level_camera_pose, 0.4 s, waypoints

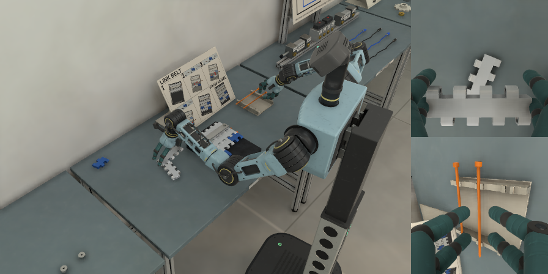R 308 1242 1718, -42 81 40, 59 58 -56, 20, tips 19 -18 131, 19 18 131, -19 18 131, -19 -18 131. L -170 1224 1258, -23 96 16, 57 0 82, 99, tips 19 58 131, 19 -58 131, -19 -69 128, -19 69 128. Base. Camera 1327, 0 67 74, 100 0 0
R577811680458581540559558444020t500500500i500500500m500500500r500500500 L457806564477596516557500582099t500500500i500500500m500500500r500500500 B500500500

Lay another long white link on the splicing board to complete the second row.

R575812681459582539559557443020r500501499 L456807566477596516557500582100m500554503r500445503 B496500501
